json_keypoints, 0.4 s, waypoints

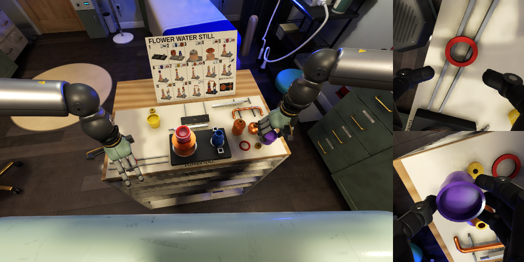R 460 -302 956, 0 0 -100, 6 100 0, 50, tips 0 -32 144, 23 28 146, 0 35 147, -23 28 146. L 379 254 924, 0 0 -100, 90 43 0, 53, tips 0 36 133, 23 -99 132, 0 -35 135, -23 -102 129. Base. Head -1 57. Camera 124 -1 1514, 54 -1 -84, -1 -100 0
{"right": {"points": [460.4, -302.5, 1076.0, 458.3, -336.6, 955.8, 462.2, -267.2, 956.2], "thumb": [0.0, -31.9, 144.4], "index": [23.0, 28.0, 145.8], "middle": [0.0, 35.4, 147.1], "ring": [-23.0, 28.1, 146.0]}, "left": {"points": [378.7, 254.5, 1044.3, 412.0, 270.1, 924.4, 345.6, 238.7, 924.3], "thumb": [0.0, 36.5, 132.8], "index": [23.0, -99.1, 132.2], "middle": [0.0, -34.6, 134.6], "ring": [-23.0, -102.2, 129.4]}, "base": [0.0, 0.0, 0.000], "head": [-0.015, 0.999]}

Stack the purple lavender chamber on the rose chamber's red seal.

{"right": {"points": [457.3, -161.1, 1165.1, 462.1, -188.3, 1045.1, 450.8, -134.1, 1045.1], "thumb": [0.0, -16.8, 140.9], "index": [23.0, 23.0, 144.7], "middle": [0.0, 20.3, 144.8], "ring": [-23.0, 23.2, 145.0]}, "left": {"points": [378.1, 262.1, 1041.5, 411.0, 277.9, 921.4, 345.1, 245.7, 921.5], "thumb": [0.0, 36.6, 132.7], "index": [23.0, -103.9, 127.6], "middle": [0.0, -34.5, 135.0], "ring": [-23.0, -102.3, 129.3]}, "base": [0.0, -0.1, 0.000], "head": [-0.016, 0.997]}
